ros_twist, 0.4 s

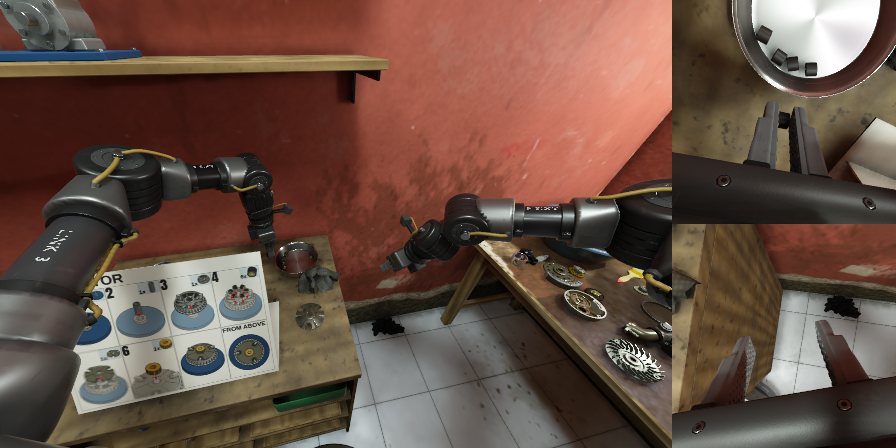R 607 -95 103, 39 32 -87, 63 -78 0, 55. L 617 297 91, 1 0 -100, -84 -54 -1, 11. Base. Camera 135 11 622, 77 11 -63, 14 -99 0

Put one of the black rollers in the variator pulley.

right_twist: {linear: {x: 0.000, y: 0.000, z: 0.000}, angular: {x: 0.00, y: 0.00, z: 0.00}}
right_gripper: {position: 0.055}
left_twist: {linear: {x: -0.083, y: 0.264, z: 0.016}, angular: {x: 0.00, y: -0.01, z: -0.15}}
left_gripper: {position: 0.000}
cmd_vel: {linear: {x: 0.000, y: 0.000}, angular: {z: 0.000}}
